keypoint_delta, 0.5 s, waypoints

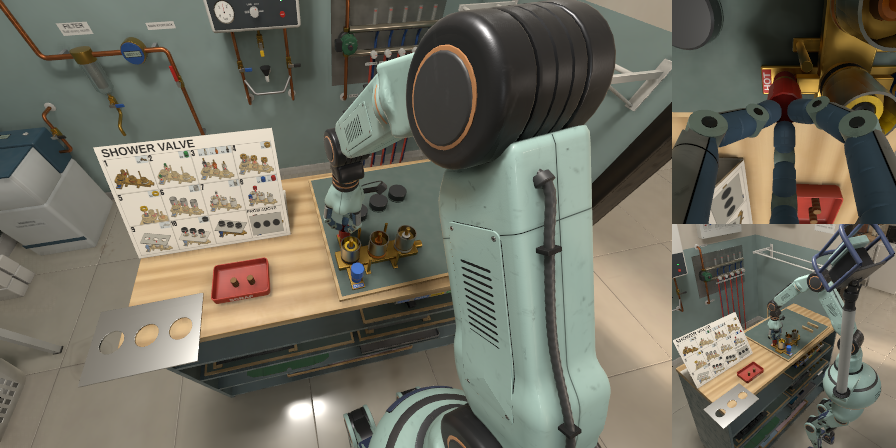R 21 578 455, 0 100 0, -28 0 -96, 8, tips 0 -11 146, 11 6 146, -10 6 146. Base. Head -17 52. Camera 670, 0 78 62, 100 0 0

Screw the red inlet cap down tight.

R500508500524500477476500519t500498502i500501502m498500502 B500500500
